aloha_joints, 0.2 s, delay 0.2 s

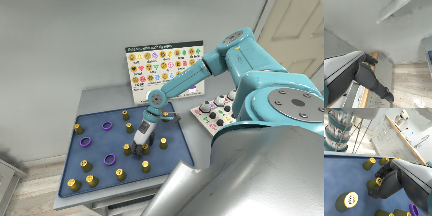R joints 90 69 -124 111 115 -33 -71, 342 -258 855, 0 0 -100, 6 100 0, 43, tips 15 18 125, 22 77 126, 4 77 126. L joints 124 26 -54 64 67 -115 31, 520 226 1426, 0 0 -100, -100 0 0, 96, tips 15 12 123, 21 -106 124, 4 -106 125. Torso joints 345. Base. Head -52 46. Camera 105 -63 1402, 43 -55 -72, -79 -62 0
[2.172, 0.446, -0.941, 1.114, 1.176, -2.009, 0.537, 1.00, 0.015, 0.012, 0.123, 0.021, -0.106, 0.124, 0.004, -0.106, 0.125, 1.576, 1.204, -2.158, 1.944, 2.013, -0.569, -1.232, 0.45, 0.015, 0.018, 0.125, 0.022, 0.077, 0.126, 0.004, 0.077, 0.126, 0.345, 0.000, 0.000, 0.000, -0.907, 0.803]

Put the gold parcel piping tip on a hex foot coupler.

[2.171, 0.446, -0.941, 1.114, 1.176, -2.009, 0.537, 1.00, 0.015, 0.012, 0.123, 0.021, -0.106, 0.124, 0.004, -0.106, 0.125, 1.577, 1.204, -2.158, 1.944, 2.013, -0.569, -1.232, 0.29, 0.016, 0.026, 0.125, 0.022, 0.068, 0.126, 0.004, 0.068, 0.126, 0.345, 0.000, 0.000, 0.000, -0.907, 0.803]
